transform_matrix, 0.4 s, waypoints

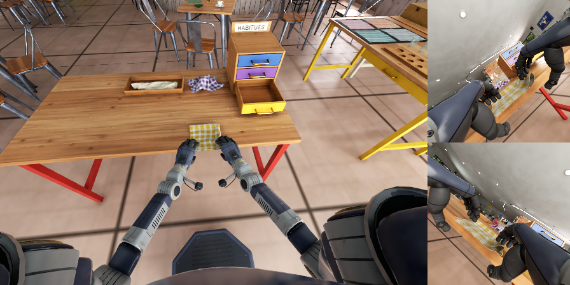R 531 -81 8, 67 25 -70, 65 24 72, 54, tips 15 12 124, 21 81 126, 4 81 125, -13 82 121, -27 84 109. L 528 41 9, 66 -27 -70, -65 26 -72, 54, tips 15 -12 124, 21 -81 125, 4 -81 125, -13 -82 121, -28 -84 109. Base. Head -6 54. Camera 105 -7 662, 58 -6 -81, -10 -100 0
right matrix: -0.349 0.655 0.671 0.531 0.937 0.244 0.249 -0.081 -0.001 0.715 -0.699 0.008; gripper: 0.054; thumb: 0.015 0.012 0.124; index: 0.021 0.081 0.126; middle: 0.004 0.081 0.125; ring: -0.013 0.082 0.121; little: -0.027 0.084 0.109
left matrix: -0.372 -0.648 0.665 0.528 -0.928 0.260 -0.266 0.041 -0.001 -0.716 -0.698 0.009; gripper: 0.054; thumb: 0.015 -0.012 0.124; index: 0.021 -0.081 0.125; middle: 0.004 -0.081 0.125; ring: -0.013 -0.082 0.121; little: -0.028 -0.084 0.109
base: 0.000 0.000 0.000
head: -0.098 0.949

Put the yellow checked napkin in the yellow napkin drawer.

right matrix: -0.347 0.654 0.672 0.545 0.938 0.243 0.248 -0.081 -0.001 0.716 -0.698 0.004; gripper: 0.045; thumb: 0.015 0.019 0.124; index: 0.021 0.077 0.126; middle: 0.004 0.078 0.125; ring: -0.013 0.078 0.121; little: -0.027 0.081 0.109
left matrix: -0.371 -0.647 0.666 0.543 -0.929 0.260 -0.265 0.041 -0.002 -0.717 -0.697 0.005; gripper: 0.044; thumb: 0.015 -0.019 0.124; index: 0.021 -0.077 0.125; middle: 0.004 -0.078 0.125; ring: -0.013 -0.077 0.121; little: -0.028 -0.081 0.109
